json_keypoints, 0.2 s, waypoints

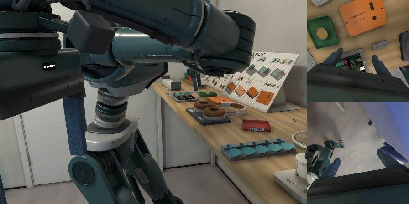R 164 -571 1075, 0 0 -100, 0 -100 0, 110. L 195 638 931, 15 -2 -99, -12 -99 1, 89. Base. Camera 340 -756 1200, -28 93 -24, 96 28 -4
{"right": {"points": [163.6, -571.1, 1195.2, 163.6, -506.1, 1075.2, 163.6, -636.1, 1075.2]}, "left": {"points": [176.7, 641.0, 1049.9, 188.8, 584.2, 931.6, 201.5, 692.2, 931.1]}, "base": [0.0, 0.0, 0.000]}

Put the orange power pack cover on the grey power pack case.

{"left": {"points": [197.2, 641.0, 1050.3, 195.0, 573.8, 931.5, 230.0, 699.0, 931.2]}}
